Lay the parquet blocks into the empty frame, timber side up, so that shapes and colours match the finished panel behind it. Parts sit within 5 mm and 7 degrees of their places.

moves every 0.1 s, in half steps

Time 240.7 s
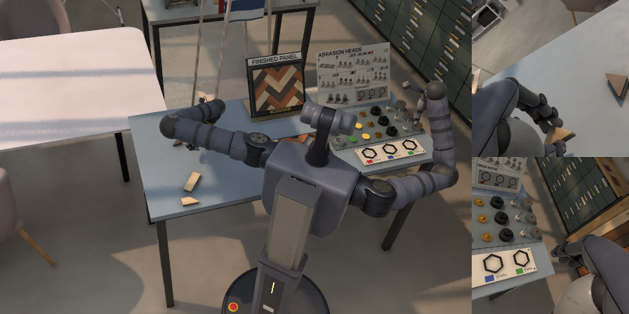C546 R696791603500600500546500589096t515488623i521606624m504606625r487607622l472604602e704803533 L472865624500600500587501550013t515470624i523442625m505440625r490460558l479460553e454792574

L619500554500546498500
L621500546500546498500
L625500536502546500500r500498499l500499499
L628500526502548500500
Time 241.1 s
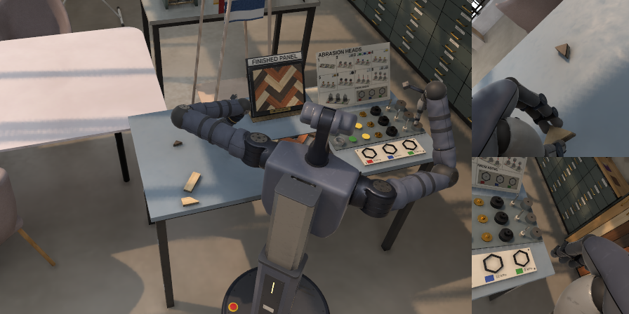C546 R696791603500600500546500589096t515488623i521606624m504606625r487607622l472604602e704803533 L498865634500600500598500518013t515470624i523442625m505440625r490459557l478459551e463796592

L630500516500548500500
L630500508500548500500e569514577
L630500496500550498500
L630498486500550498500
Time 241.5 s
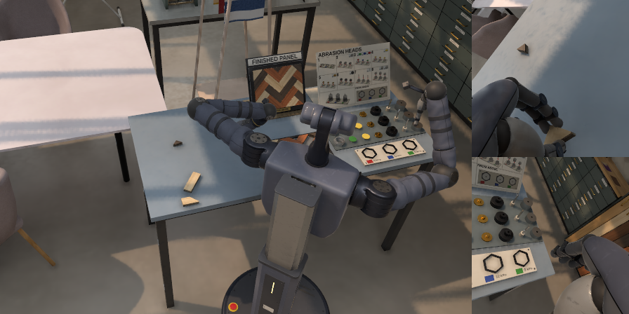C546 R696791603500600500546500589096t515488623i521606624m504606625r487607622l472604602e704803533 L526865636500600500598500482013t515470624i523442625m505440625r490457556l478458551e478799609

L628500474500550500500
L626500466500552500500e593508559
L623500456500552498500e603488555
L619500448500552498500e613458552
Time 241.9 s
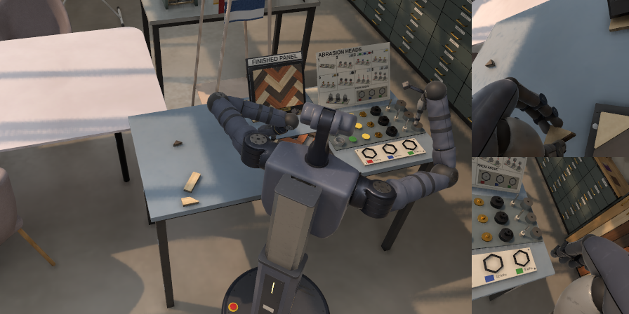C546 R696791603500600500546500589096t515488623i521606624m504606625r487607622l472604602e704804533 L553865629500600500585500447013t515470624i523442625m505440625r490457556l478458551e498801622

L615500436500554498500e625450544
L607498428500554500500e628460532
L597498425498554500500e620482516
L585502427498552500500e606498508
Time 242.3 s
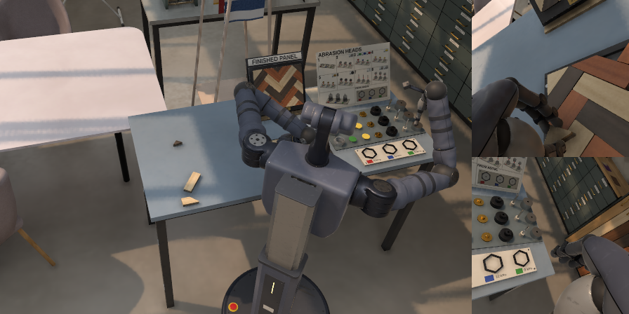C546 R696791603500600500546500589096t515488623i521606624m504606625r487607622l472604602e704803533 L576865615499600500557501418013t515470624i523442626m505440625r490457556l478458551e525793629

L567510441500544498500e584506503
L547514457500536498500
L530518474498524500500
L516516486498514500500
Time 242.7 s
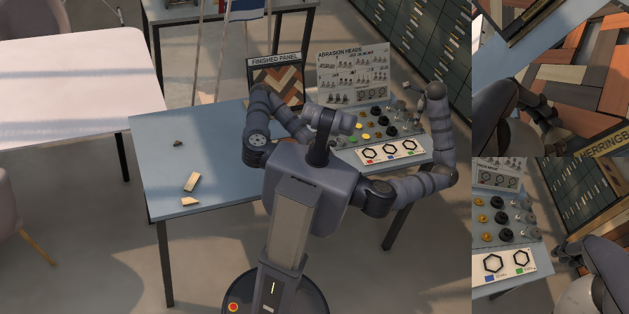C546 R696791603500600500546500589096t515488623i521606624m504606625r487607622l472604602e704804533 L587868605500600500533500406013t515470624i523442626m505440625r490457556l478458551e539795629

L506510494
L502504498500502498500
L500500500t500489497
hold
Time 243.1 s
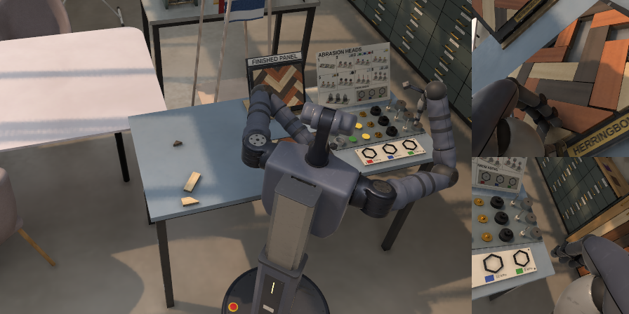C546 R696791603500600500546500589096t515488623i521606624m504606625r487607622l472604602e704803533 L588869604500600500530500405013t515470624i523442626m505440625r490457556l478458551e539796629

hold
L500504502500502500500
L500506502
L500508502500502500500
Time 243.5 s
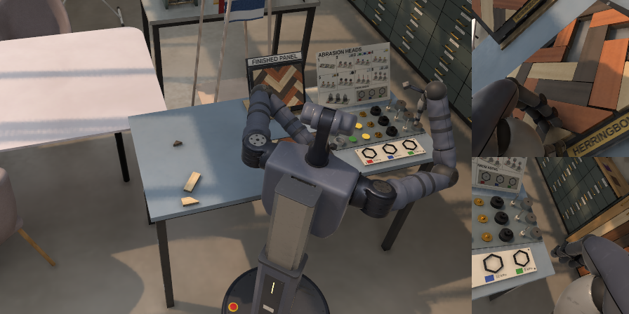C546 R696791603500600500546500589096t515488623i521606624m504606625r487607622l472604602e704804533 L588870604500600500530500404013t515470624i523442625m505440625r490457556l478458551e539796629

L500508500502502500500
L500508500506500502500
L500506498514500506500
L502506496522500508500
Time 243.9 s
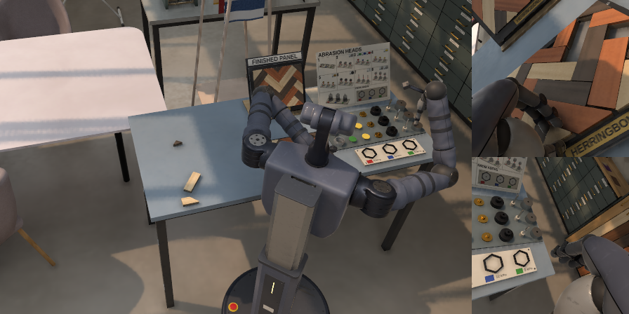C546 R696791603500600500546500589096t515488623i521606624m504606625r487607622l472604602e704804533 L588872605498600505529505404013t515470624i523442625m505440625r490457556l478458551e542797629

L504504494524500508500
L502502494516500506500
hold
hold
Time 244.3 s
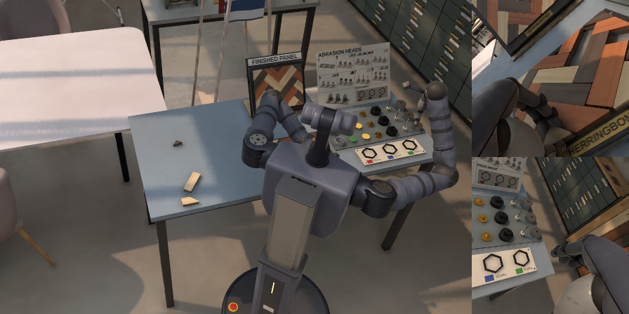C546 R696791603500600500546500589096t515488623i521606624m504606625r487607622l472604602e704803533 L589872604494598517528517406013t515470624i523442625m505440625r490457556l478458551e550800627

hold
Lt501492498i499505498m501504498
Lt500497499i500502499m500501499
Lt500501500i500499500m500499500
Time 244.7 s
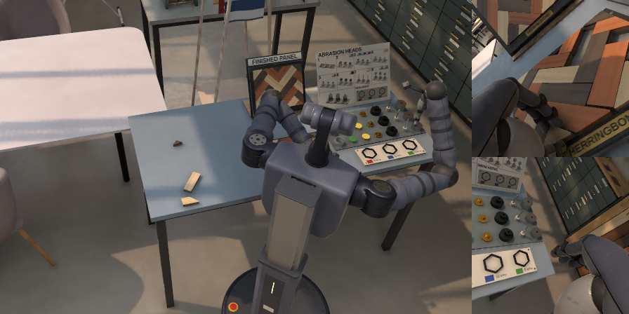C546 R696791603500600500546500589096t515488623i521606624m504606625r487607622l472604602e704804533 L589872604494598516528517406014t515470624i524442625m506440625r490457556l478458551e550800627

Lt500502500i500498500m499498500
Lt500503500i500496500m500497500
Lt500504500i500496500m500496500
Lt500511500i500485500m500487500r500500503l500502504
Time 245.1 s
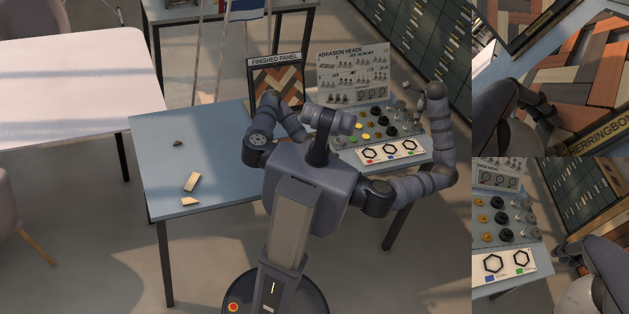C546 R696791603500600500546500589096t515488623i521606624m504606625r487607622l472604602e704804533 L588872604494598516528517406021t514473624i524438625m505437625r490457556l478458551e550800627

Lt501512500i500484500m500485500r500501504l500501503
Lt501509500m501488500r500502507l501502506
Li500494500r500501504l500500503
Lt500501500r500499504l500500503
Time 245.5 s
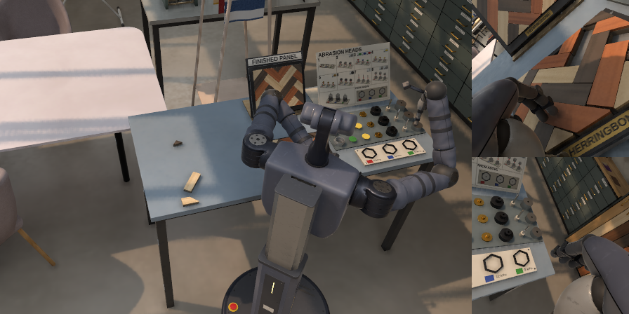C546 R696791603500600500546500589096t515488623i521606624m504606625r487607622l472604602e704804533 L588872604494598516528517406047t515484624i524423625m506422625r490459562l478460556e550800627

Lr500500502l500500502
L500498500500500498500r500500502
L500490502490500496500
L498480504480500494500r500501501l501500501
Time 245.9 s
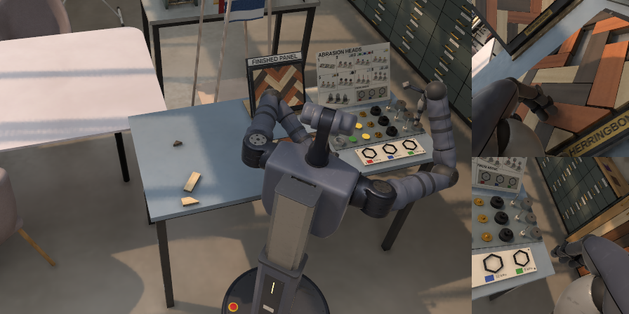C546 R696791603500600500546500589096t515488623i521606624m504606625r487607622l472604602e704804533 L589871604496599514529514405048t515485624i524422626m506422625r490459564l478460558e548799628

L490472508478498492500r500501501e440466511
L480472516480498492500l500501501e428466509
L464482531488498496500r500500501l500501501e420470505
L451494545
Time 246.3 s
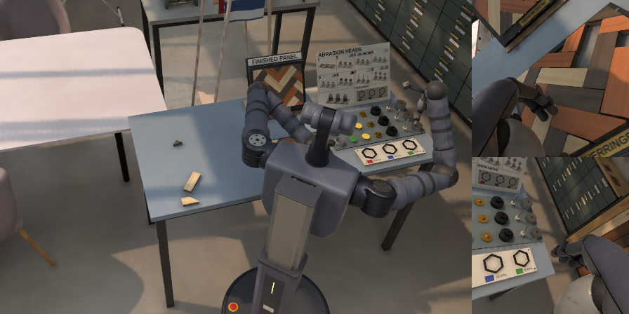C546 R696791603500600500546500589096t515488623i521606624m504606625r487607622l472604602e704803533 L585866607500600500530500405048t515485624i524422626m506422625r490460566l478461559e533792629

L435500567500496500500
L421500585
L409500587500496500500e358480468
L403498583e363482454
